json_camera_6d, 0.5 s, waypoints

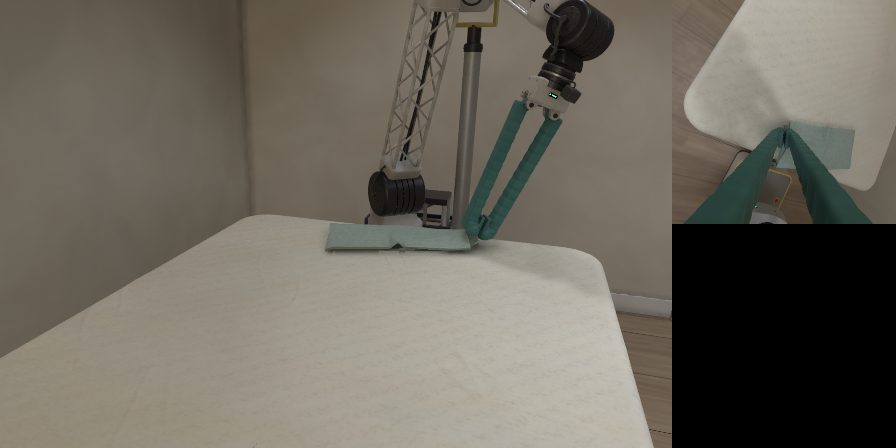R 296 3 1129, -38 88 28, -92 -35 -15, 0. Camera 1237, 0 -95 -31
{"arm": {"position": [0.296, 0.003, 1.129], "rotation": [0.032, 0.315, -0.949, -0.924, -0.352, -0.148], "gripper": 0.000}}

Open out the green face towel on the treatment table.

{"arm": {"position": [0.316, 0.017, 1.119], "rotation": [-0.015, 0.315, -0.949, -0.932, -0.347, -0.101], "gripper": 0.000}}
